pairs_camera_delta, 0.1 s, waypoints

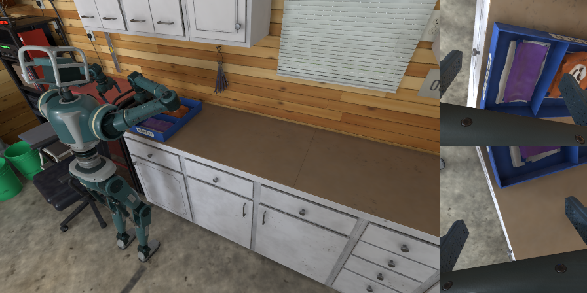R -427 -245 1452, 17 60 78, 45 -75 48, 110. L -706 -329 1576, 18 61 77, 44 -75 49, 110. Base. Camera 984, -5 -78 -63

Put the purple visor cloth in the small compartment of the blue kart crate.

done
